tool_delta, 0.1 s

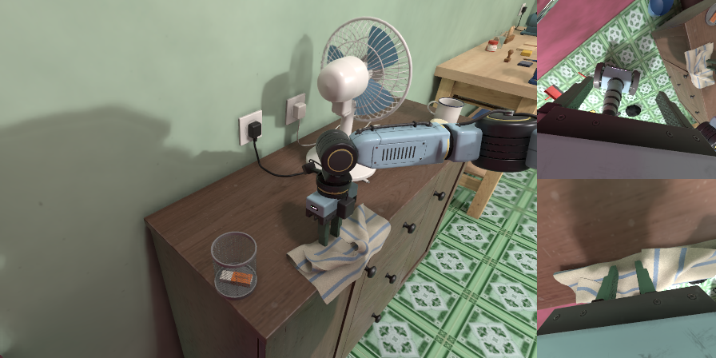R 144 522 521, 5 100 -6, 74 0 68, 30. L 205 136 55, 0 100 0, 0 0 100, 110. Camera 1337, 1 58 81, 100 -2 0

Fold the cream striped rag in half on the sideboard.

R462499505500498497500 L500500500
